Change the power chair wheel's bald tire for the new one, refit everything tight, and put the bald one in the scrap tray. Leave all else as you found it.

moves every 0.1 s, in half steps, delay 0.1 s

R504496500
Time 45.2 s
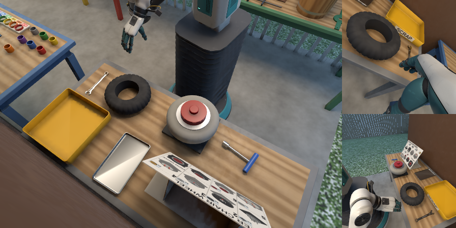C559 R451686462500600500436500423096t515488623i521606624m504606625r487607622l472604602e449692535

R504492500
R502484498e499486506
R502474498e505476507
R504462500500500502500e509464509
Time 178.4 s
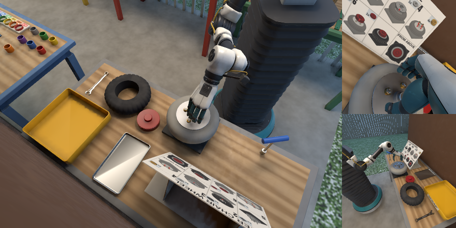C559 R526678357500600500447500415070t515504624i521589626m504590625r488590622l472591609e552654453

hold
hold
hold
R502496500
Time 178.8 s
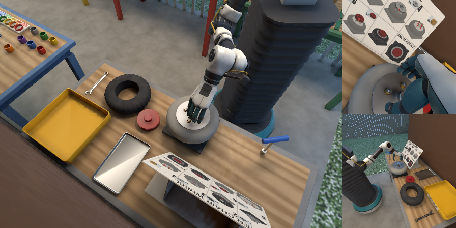C559 R526678357500600500447500415070t515504624i521589626m504590625r488590622l472591609e552654453

Rt500498500i500502500m500496499r500499500
Rt500494500i498507500m500481492r500487498l501495501
Rt500488500i496513499m501460473r501462483l504471500
Rt500486499i495512499m502460458r502453458l507449480
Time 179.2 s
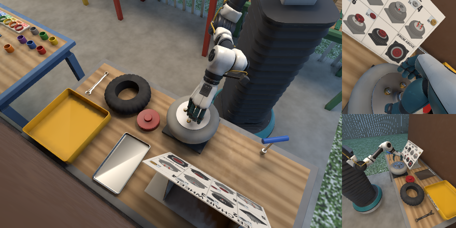C559 R526678357500600500447500415069t515498625i519597626m504569616r488574619l473582610e552654453

Rt500489498i496509498m502475462r502467452l506454457
Rr501486466l503476455
Rm501497492l499498471
Rt500499500m500499494r500499496l499503490
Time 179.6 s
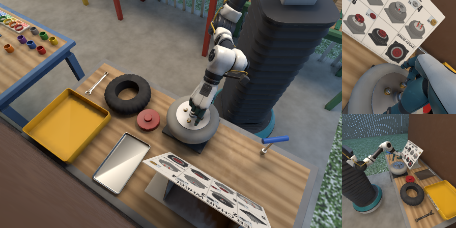C559 R526678357500600500447500415071t515488623i515605624m506543578r489539571l478538563e552654453

Rm500500496r501500498l500501496
Rr501501495l501500497
Rl501500498
Rr500500498
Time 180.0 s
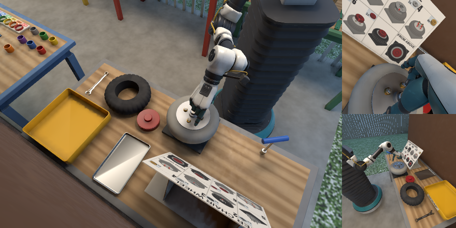C559 R526678357500600500447500415072t515487623i515605624m506543575r490540567l479539560e552654453

Rr500500499
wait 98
R500502502t500505502i500490502
R500506502t500512502i500482502
R500508504t500511501
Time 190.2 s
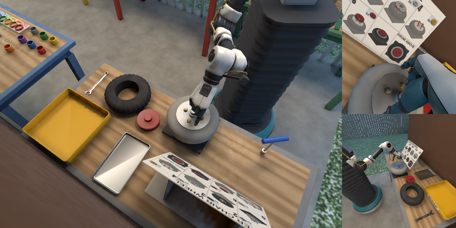C559 R526679357500600500447500415062t515492624i515596626m506543575r490540566l479539560e552654453

R502508504t500512500i500488500
R502508502t500510500i500490500
R502510500t500511500i500489500
R504512500t500512500i500489500
